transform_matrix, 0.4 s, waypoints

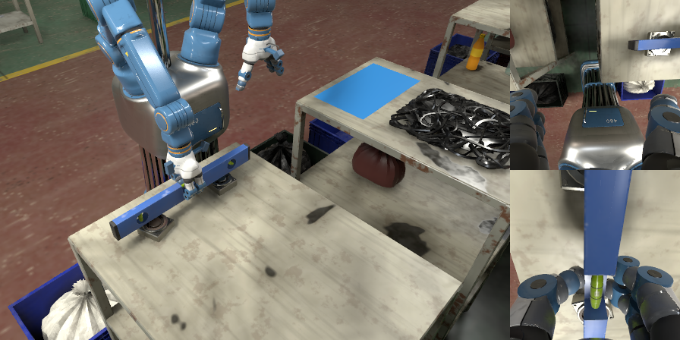R 496 -303 74, 5 0 -100, 100 0 5, 16, tips 0 -20 115, 15 19 117, -15 19 117. L 447 19 266, 0 0 -100, 0 -100 0, 115, tips 0 72 116, 15 -71 117, -15 -71 117. Camera 1215 -757 832, -54 54 -64, 70 71 0
right matrix: -0.001 0.999 0.054 0.496 1.000 0.001 0.002 -0.303 0.002 0.054 -0.999 0.074; gripper: 0.016; thumb: 0.000 -0.020 0.115; index: 0.015 0.019 0.117; middle: -0.015 0.019 0.117
left matrix: 1.000 -0.003 0.001 0.447 -0.003 -1.000 0.000 0.019 0.001 0.000 -1.000 0.266; gripper: 0.115; thumb: 0.000 0.072 0.116; index: 0.015 -0.071 0.117; middle: -0.015 -0.071 0.117

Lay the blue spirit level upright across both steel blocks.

right matrix: -0.001 0.999 0.055 0.494 1.000 0.001 0.002 -0.304 0.002 0.055 -0.999 0.064; gripper: 0.001; thumb: 0.000 -0.006 0.107; index: 0.015 0.006 0.110; middle: -0.015 0.008 0.111
left matrix: 1.000 -0.003 0.001 0.447 -0.003 -1.000 -0.001 0.020 0.001 0.001 -1.000 0.266
